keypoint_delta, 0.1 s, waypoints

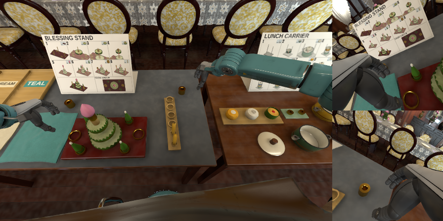R 153 474 504, -28 96 1, 3 0 100, 65, tips 15 7 124, 21 86 125, 4 86 125. L -420 448 270, 17 98 4, 30 -1 -95, 64, tips 15 -8 125, 21 -86 125, 4 -87 125. Base. Head -8 55. Camera 609, 0 82 57, 100 0 0

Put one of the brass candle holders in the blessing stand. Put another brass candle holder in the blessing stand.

R463517523504503499513503507t500500500i500500500m500500500 L449511561518499521490498509t500500500i500500500m500500500 B501500500 E503500
